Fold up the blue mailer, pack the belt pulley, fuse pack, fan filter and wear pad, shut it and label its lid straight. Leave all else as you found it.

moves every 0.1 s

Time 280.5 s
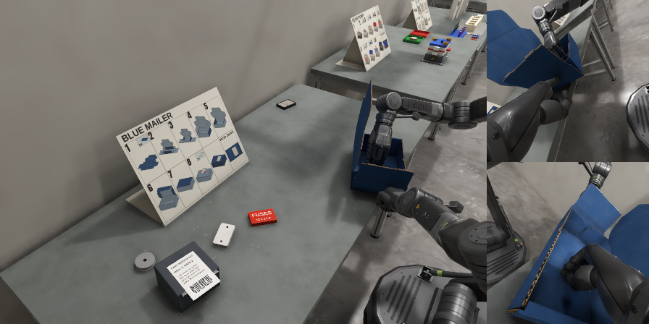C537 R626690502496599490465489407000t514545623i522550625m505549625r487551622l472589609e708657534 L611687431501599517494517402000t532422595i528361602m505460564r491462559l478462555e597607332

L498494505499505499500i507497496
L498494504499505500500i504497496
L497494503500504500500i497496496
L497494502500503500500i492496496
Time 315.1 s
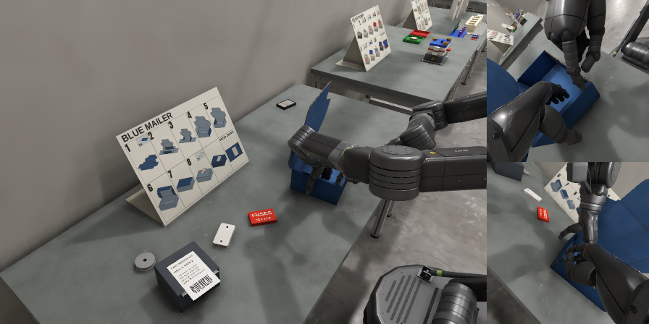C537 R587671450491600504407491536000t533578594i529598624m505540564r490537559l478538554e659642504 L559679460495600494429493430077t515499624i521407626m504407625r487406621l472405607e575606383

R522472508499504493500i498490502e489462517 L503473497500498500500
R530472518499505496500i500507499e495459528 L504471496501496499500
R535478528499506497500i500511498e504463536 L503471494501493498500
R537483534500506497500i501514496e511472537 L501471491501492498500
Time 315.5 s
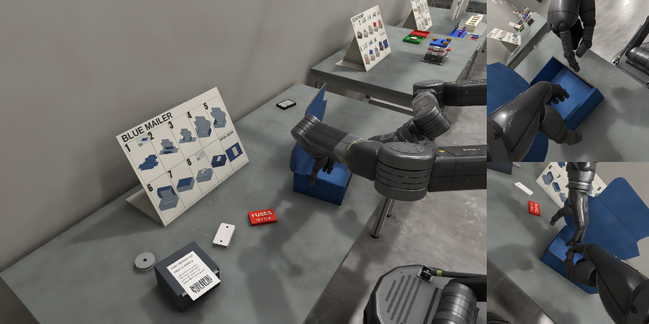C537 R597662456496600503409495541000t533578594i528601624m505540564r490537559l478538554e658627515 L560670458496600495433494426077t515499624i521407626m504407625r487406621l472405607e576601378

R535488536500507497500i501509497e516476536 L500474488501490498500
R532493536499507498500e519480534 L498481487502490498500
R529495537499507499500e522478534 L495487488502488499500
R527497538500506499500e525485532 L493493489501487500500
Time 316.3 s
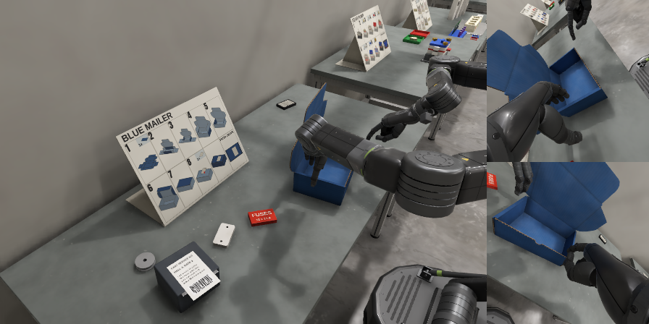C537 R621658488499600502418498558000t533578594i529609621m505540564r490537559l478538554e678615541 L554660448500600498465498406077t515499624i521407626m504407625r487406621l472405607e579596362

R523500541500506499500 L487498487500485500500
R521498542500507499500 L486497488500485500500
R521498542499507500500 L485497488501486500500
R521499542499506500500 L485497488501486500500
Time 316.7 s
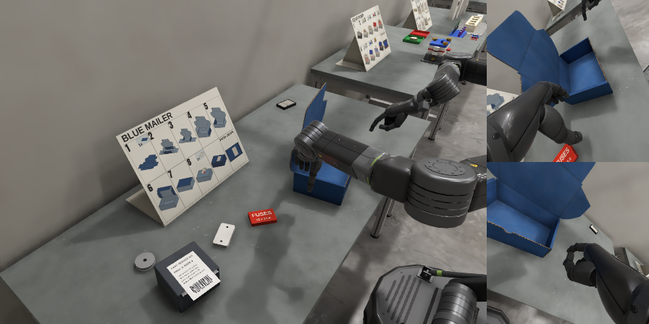C537 R629658505500600501424500565000t533578594i529609621m505540564r490537559l478538554e695616550 L548660443501600499485499401077t515499624i521407626m504407625r487406621l472405607e581596357

R521499543500506499500 L484497487501485501500
R520499544500506499500e543493514 L485498486500485500500
R520499543500506499500e542492511 L484498486500485500500e504497491
R521499543500506500500e544493509 L484499487500485500500e504496493
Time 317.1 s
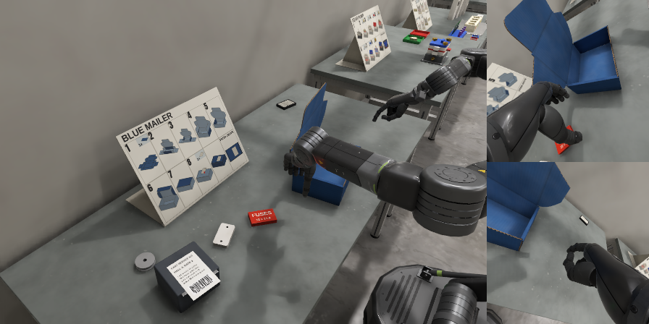C537 R637658522502600501429501571000t533578594i529609621m505540564r490537559l478538554e712614556 L541660438501600499506499400077t515499624i521407626m504407625r487406621l473405607e583596353

R521497543500507500500e544498505 L484497489501485501500e504495493
R521499543500507500500 L485499489500485500500
R521499543500507500500 L485497490501485500500
R521500542500506500500 L486499490500485500500
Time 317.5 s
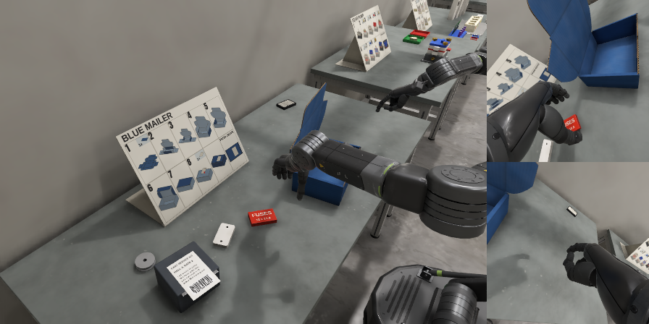C537 R645658539502600500437501577000t533578594i529609621m505540564r490537559l478538554e729612557 L534659434502600501527500404077t515499624i521407626m504407625r487406621l472405607e584595350

R520500542500507500500 L486499490500485501500
R519500541500507500500 L486499490500486501500
R519501540500507500500 L486499490500486500500
R519501542500507500500 L485499490500485500500
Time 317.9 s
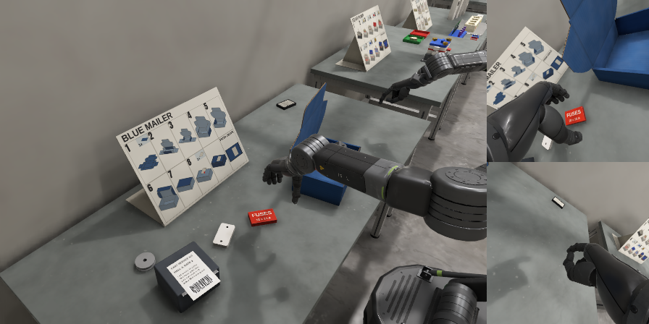C537 R653659556502600500444501583000t533578594i529609621m505540564r490537559l478538554e742611555 L528659430501600501546500411077t515499624i521407626m504407625r487406621l473405607e585595349

R519503543500507500500 L485498491500485501500
R519503542500507500500 L486499491500485501500
R519503542500508500500 L485499492500485500500
R519503542500508500500 L484499492500485500500
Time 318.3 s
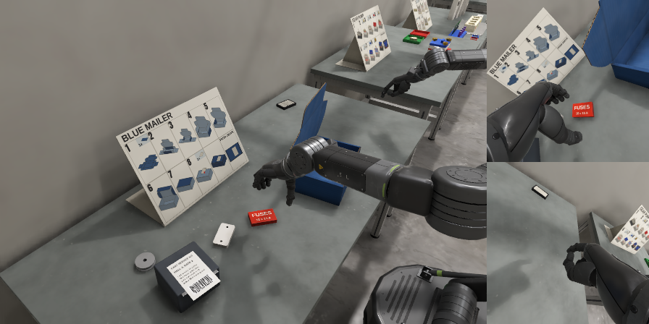C537 R661660573502600499453502588000t533578594i529609621m505540564r490537559l478538554e751610553 L522659426501600501563500423077t515499624i521407626m504407625r487406621l472405607e585594348

R518504542500507500500 L484499492500485500500
R518504542500507500500e508495498 L484499492500485500500
R517505541500507500500 L484499493500486500500
R517504542501507500500 L484500493499486501500
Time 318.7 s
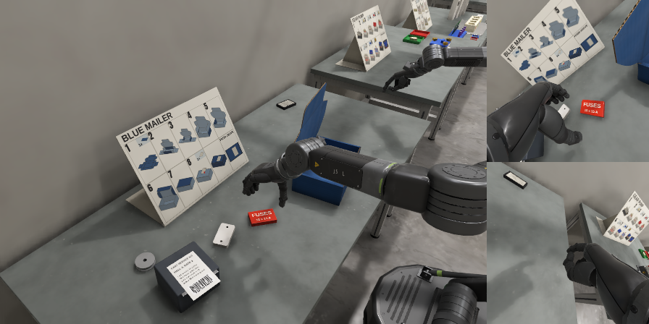C537 R668662590502600498462503592000t533578594i529609621m505540564r490537559l478538554e754608552 L515659423501600502578500437077t515499624i521407626m504407625r487406621l473405607e584594350

R517505542501507500500 L484499494499485501500
R517506542500507500500e499501500 L484500494500485500500e496502508
R517507542500507500500e496501501 L484500494500485500500e496504508
R516506542501507500500 L484501493500485500500
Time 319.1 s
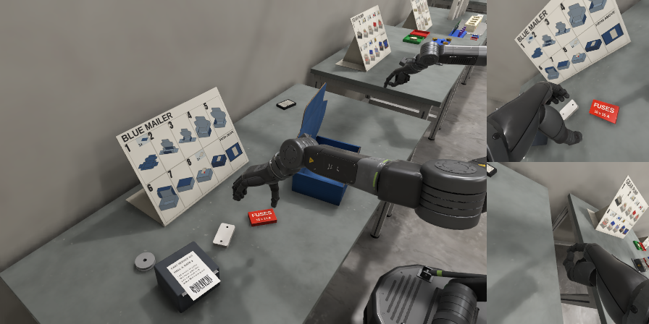C537 R675665607502600498471503596000t533578594i529609621m505540564r490537559l478538554e754609552 L509660421501600501589500455077t515499624i521407626m504407625r487406621l473405607e583594353

R515506542501507500500 L484500494500485501500
R516507543500507500500 L483501494500485500500
R516508543500507500500 L483500494500485500500
R516508542501507500500 L483500494500485500500
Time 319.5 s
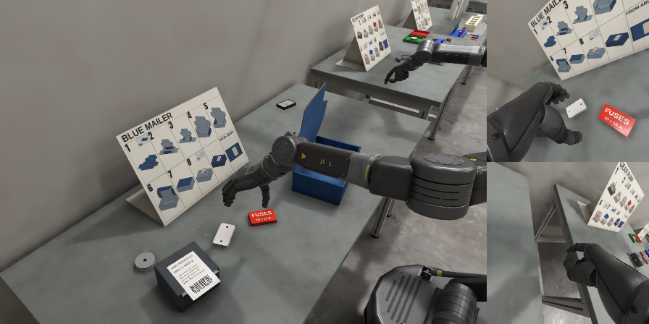C537 R681668624502600497480504598000t533578594i529609621m505540564r490537559l478538554e749610554 L502660419500600502597500475077t515499624i521407626m504407625r487406621l472405607e581594358

R513506537501507500500 L486500495500487501500
R511504529501505500500 L489500496499490501500
R506502517501503500500 L493499497500494500500
R503500507 L497498498500497500500
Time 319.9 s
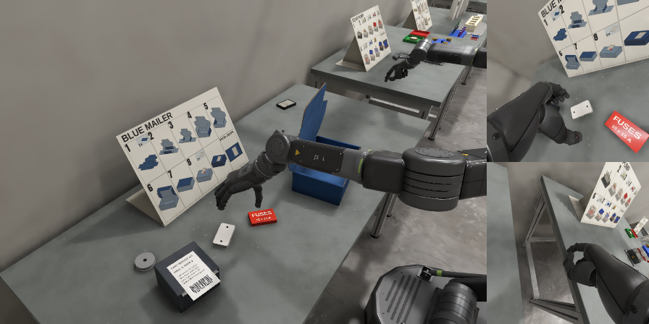C537 R684671635502600497486503599000t533578594i529609621m505540564r490537559l478538554e742612555 L498660418500600501599500486077t515499624i521407626m504407625r487406621l473405607e579594363

hold
hold
hold
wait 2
R500499498
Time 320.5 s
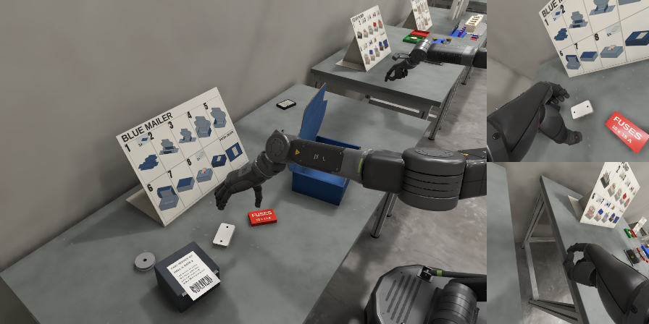C537 R685671635502600498486503599000t533578594i529609621m505540564r490537559l478538554e742613555 L497660418500600501599500487077t515499624i521407626m504407625r487406621l473405607e579594363

L501499498
hold
hold
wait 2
Rt500492509i498500500m500499505r500500501
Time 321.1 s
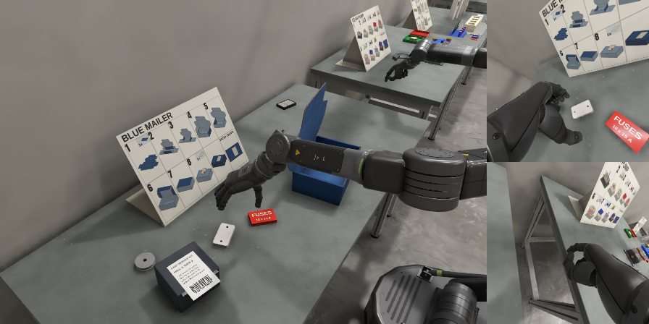C537 R684671635502600498486503599000t533578594i529609621m505540564r490537559l478538554e742613555 L497660418500600501599500487077t515499624i521407626m504407625r487406621l473405607e579594363

Rt496467527i496498502m500502528r500496513l501497507
Rt491442531i494495503m499529554r499513549l501499530
Rt484422520i494496503m499553554r497549562l498524551
Rt487444507m499562533r498567548l492562543
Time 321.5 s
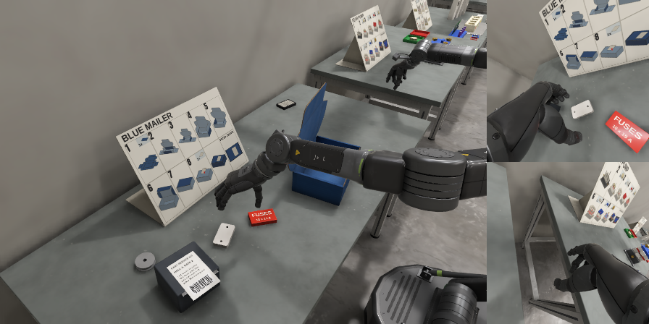C537 R684671635502600498486503599062t522513628i522606624m504574622r489561617l477544597e742613555 L497660418500600501599500487077t515499624i521407626m504407625r487406621l473405607e579594363

Rt491466498i498500500l493566519
Rt496484496m500520500l498541499
Rm500508499r500513497l500514495
Rl501505497
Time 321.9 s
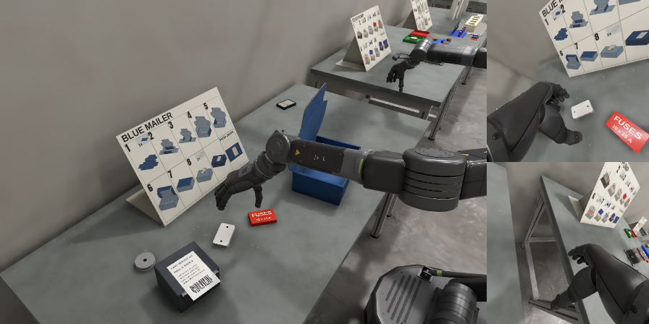C537 R684671635502600498486503599096t516489623i521606624m504605625r488603622l472600605e742613555 L497660418500600501599500487077t515499624i521407626m504407625r487406621l473405607e579594363

Rl500505497
Rl500503498
Rl500501500
hold
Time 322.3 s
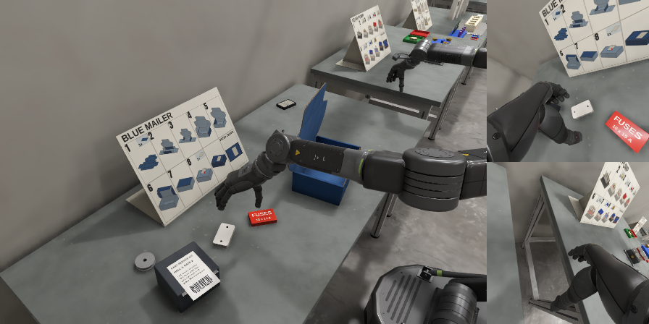C537 R684671635502600498486503599096t515488623i521606624m504606625r488607621l472604603e742613555 L497660418500600501599500487077t515499624i521407626m504407625r487406621l473405607e579594363

hold
Rl500501499
hold
hold
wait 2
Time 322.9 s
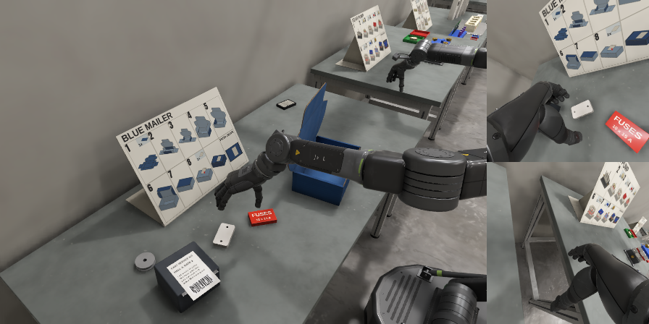C537 R684671635502600498486503599096t515488623i521606624m504606625r488607621l473601604e742613555 L497660418500600501599500487077t515499624i521407626m504407625r487406621l472405607e579594363

Rl499503498
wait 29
B500500501
B503499507
B509497520
B516496536
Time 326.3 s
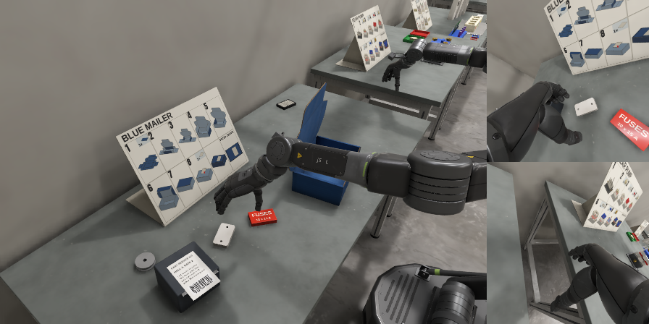C537 R676670636502600498483502598096t515488623i521606624m504606625r488607621l473601604e738613557 L497660412500600501600501491077t515499624i521407626m504407625r487406621l473405607e580594361

R497501501 B521495550
B526494561
B530493569
B533493574
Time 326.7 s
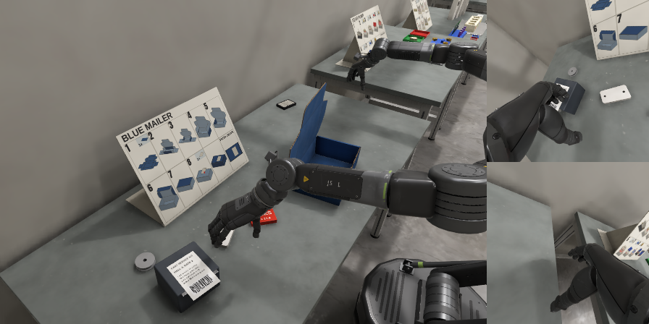C537 R631671638503600498465503594096t515488623i521606624m504606625r488607621l473601604e709613570 L495660385500600501600500509077t515499624i521407626m504407625r487406621l473405607e586594351

B534492577
B533492576
B530493570
B527494562
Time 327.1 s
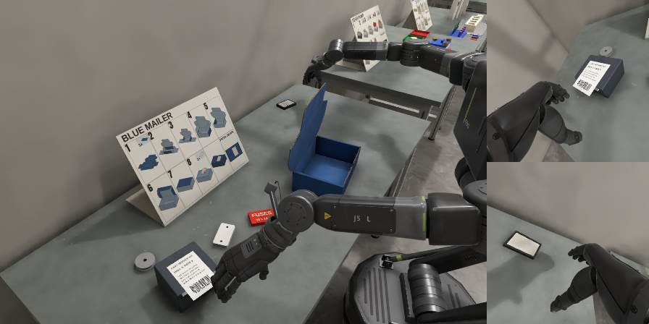C537 R578671629503600499446503584096t515488623i521606624m504606625r488607621l473601604e669613580 L499660354499600501596500529077t515499624i521407626m504407625r487406621l473405607e595594339

B523495553
B517496539
B511497525
B504499510
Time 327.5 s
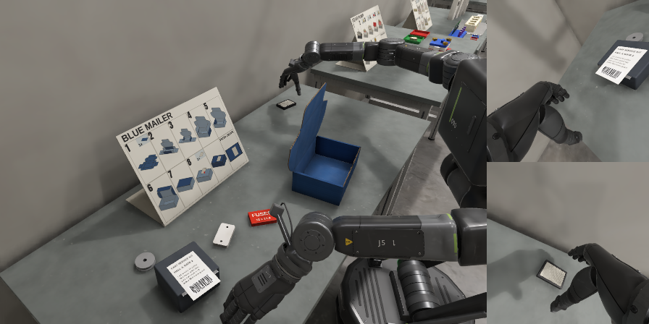C537 R554671621504600499438503578096t515488623i521606624m504606625r488607621l473601604e646613582 L503660339499600501592500539077t515499624i521407626m504407625r487406621l472405607e602594333

hold
hold
hold
hold
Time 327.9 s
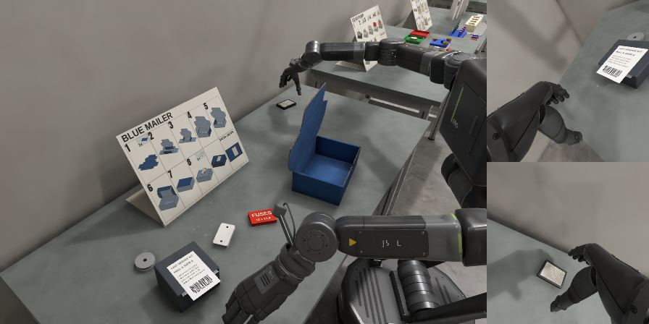C537 R555670621503600499438503579096t515488623i521606624m504606625r488607621l473601604e645613582 L504660339499600501592500539077t515499624i521407626m504407625r487406621l473405607e602594333

hold
hold
hold
hold
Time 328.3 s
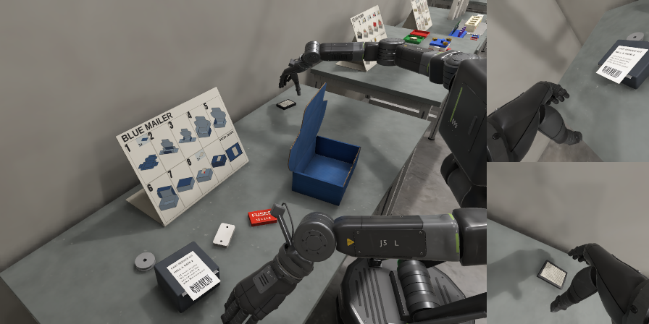C537 R555671621503600499438503579096t515488623i521606624m504606625r488607621l473601604e645613582 L504660339499600501592500539077t515499624i521407626m504407625r487406621l473405607e602594333

hold
hold
hold
hold
L501499500
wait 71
R499503501t500505501i500497501m500498500r500498500l499498501
R497508502500499501500t500510501i500490501m500493500r500492500l499495503
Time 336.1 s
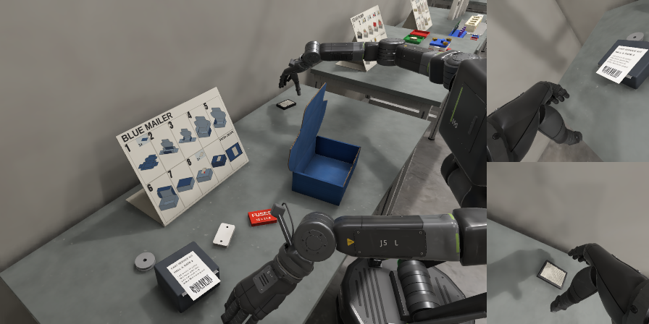C537 R555671621503600499438503579096t515489623i521605624m504606625r488606621l473600604e645613581 L504660339499600501592500539077t515499624i521407626m504407625r487406621l473405607e602594333

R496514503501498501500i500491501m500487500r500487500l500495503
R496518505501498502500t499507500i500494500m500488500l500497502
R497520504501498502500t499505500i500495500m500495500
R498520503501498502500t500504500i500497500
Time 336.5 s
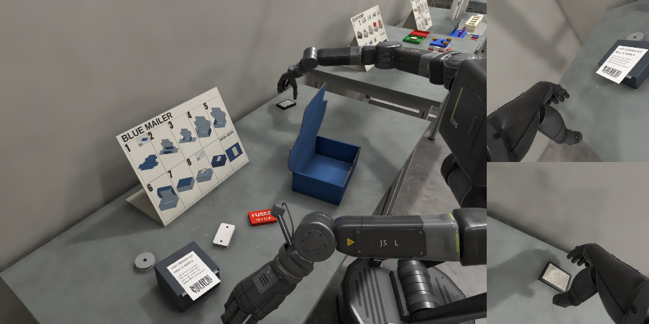C537 R553677623502600500436501577081t515499624i521596625m504594625r488594621l473594607e643616580 L504660339499600501592500539077t515499624i521407626m504407625r487406621l472405607e602594333

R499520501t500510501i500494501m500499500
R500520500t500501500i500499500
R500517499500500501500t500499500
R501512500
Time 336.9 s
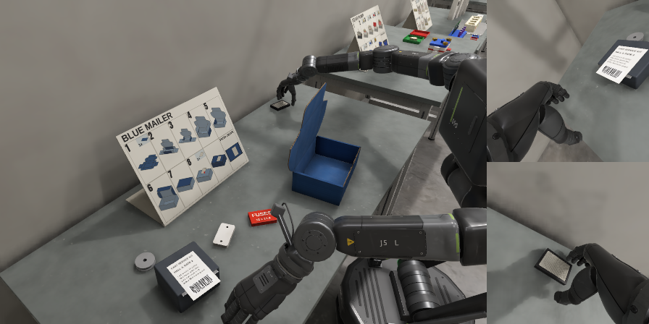C537 R552687623500600501435500576074t515503624i521592625m504593625r488593621l472594607e641619579 L504660339499600501592500539077t515499624i521407626m504407625r487406621l472405607e602594333

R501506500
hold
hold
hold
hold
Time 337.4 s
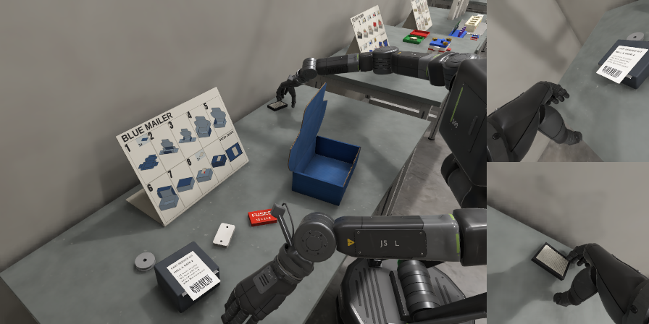C537 R552688623499600501435499576076t515502624i521592625m504593625r488593621l472594607e641620579 L504660339499600501592500539077t515499624i521407626m504407625r487406621l473405607e602594333

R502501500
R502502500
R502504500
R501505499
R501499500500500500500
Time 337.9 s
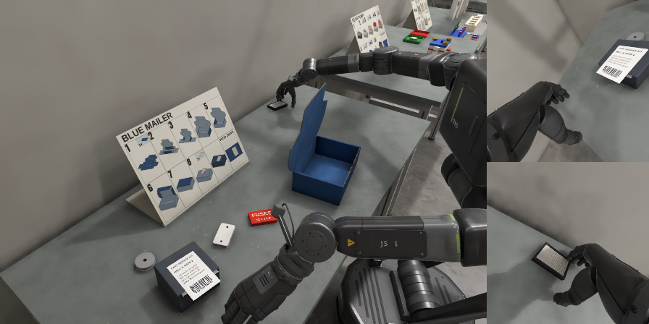C537 R552688623499600501435498576076t515502624i521593625m504593625r488593621l472594607e641620578 L504660339499600501592500539077t515499624i521407626m504407625r487406621l473405607e602594333

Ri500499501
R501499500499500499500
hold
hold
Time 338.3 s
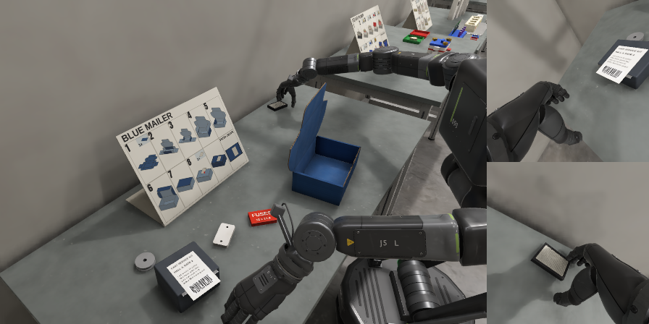C537 R552688624499600501435499576075t515502624i521592626m504593625r488593621l472594607e641620579 L504660339499600501592500539077t515499624i521407626m504407625r487406621l473405607e602594333

hold
R500495498t500502500m500498500r500498500l500498501
R497490497i500501500m500499500r500497500
R493490496500500499500t500508500i500498500m500498500
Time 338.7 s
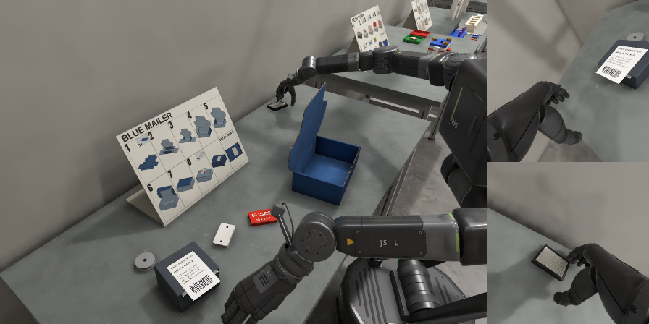C537 R551686623499600501435499576073t515503624i521592626m504591625r488591621l472593608e641620579 L504660340499600501592500539077t515499624i521407626m504407625r487406621l473405607e602594333

R489494496t500514500i500494500m500496500
R486498495499501499500t500499500i500500499m500498500
R485499496t500495500i500500499
R485500496500502500500
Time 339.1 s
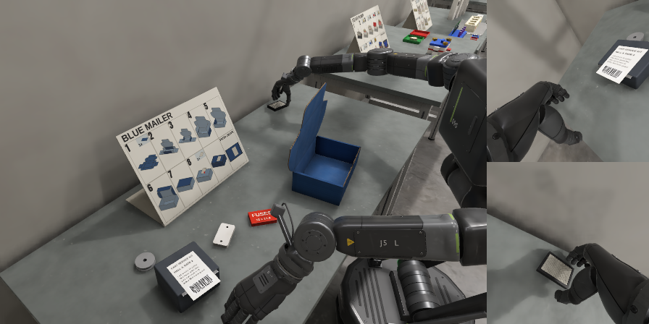C537 R545686621501600500436501577069t515506624i521590625m504589625r488591621l472592608e635620576 L504660339499600501592500539077t515499624i521407626m504407625r487406621l473405607e602594333

R487500497
R490504497
R493508498
R497508498
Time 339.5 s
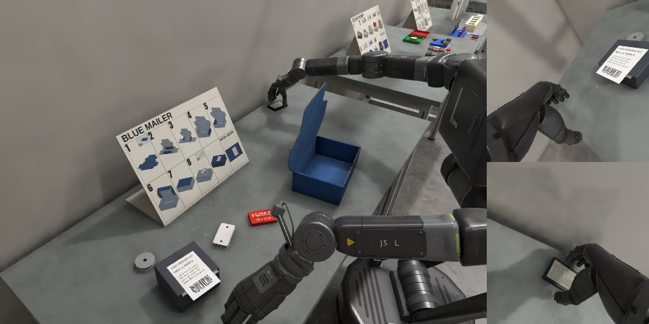C537 R541688620501600500437500578070t515504624i521590625m504589625r488591621l472592608e628622572 L504660339499600501592500539077t515499624i521407626m504407625r487406621l473405607e602594333

hold
R501499500
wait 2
R501499500
R501500500
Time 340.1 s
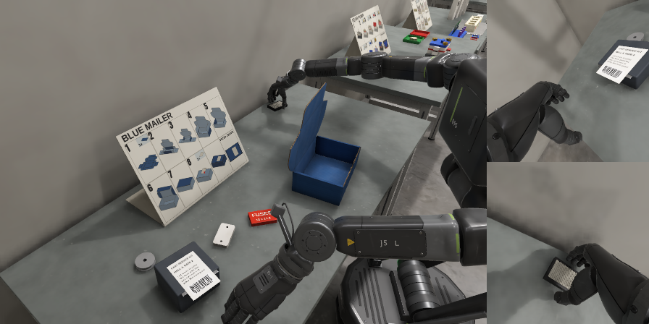C537 R541689620500600500437500578070t515504624i521590625m504589625r488591621l472592608e628622571 L504660339499600501592500539077t515499624i521407626m504407625r487406621l473405607e602594333

R501501500
R501502500
R501502500
R500501499
